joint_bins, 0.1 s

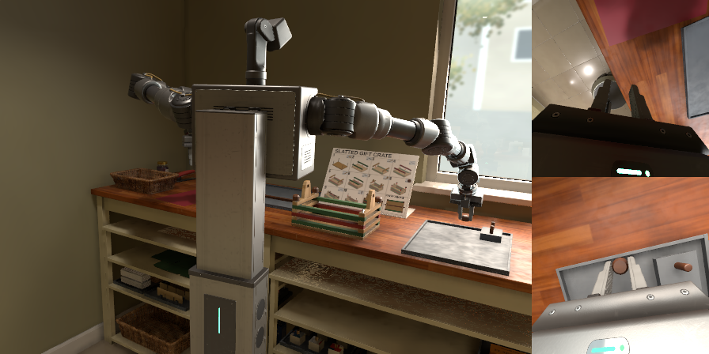R joints 78 50 -111 34 -41 17 -82, 638 -674 60, 40 -8 -91, -17 -98 1, 27. L joints 120 64 -124 113 -79 9 1, 436 459 211, 0 0 -100, 70 -71 0, 33. Torso joints 874. Base. Camera -1158 -534 515, 91 37 -19, 38 -92 3

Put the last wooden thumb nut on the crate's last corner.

135 131 128 135 122 124 128 1 128 128 128 128 128 128 128 76 128 128 128 128
